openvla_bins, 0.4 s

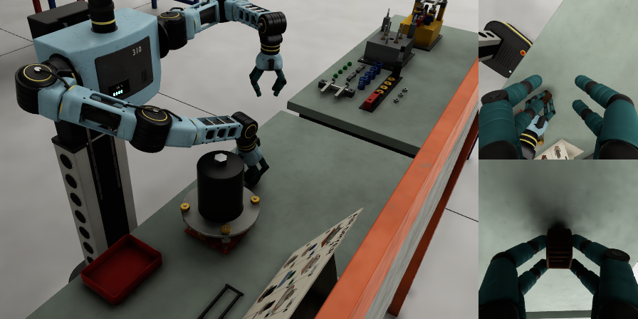R 43 44 1440, 15 64 75, -76 -41 50, 24, tips 18 -19 131, 19 22 131, -19 21 131, -19 -20 131. L 91 -230 1448, -4 80 60, 99 -3 10, 40, tips 19 28 131, 19 -28 131, -19 -28 131, -19 28 131. Base. Camera 953, 3 -79 -61

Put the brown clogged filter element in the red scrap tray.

104 97 97 123 131 136 21 128 128 128 128 128 128 128 128 128 128 128 128 128 128 128 128 128 128 92 128 128 128 128 128 128 128 128 128 128 128 128 128 128 128
